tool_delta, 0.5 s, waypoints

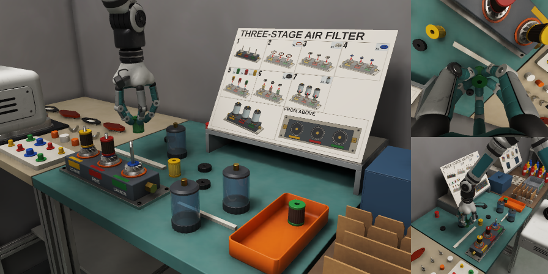R -188 269 920, 0 100 1, -47 -1 88, 25, tips 0 -20 145, 19 -6 145, 12 17 146, -12 16 146, -19 -7 146. Base. Camera 391, -1 33 94, 100 3 0

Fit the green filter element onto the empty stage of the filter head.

R564346437501501500485t500509496i485505492m492489493r508489493l514505493 B500500500
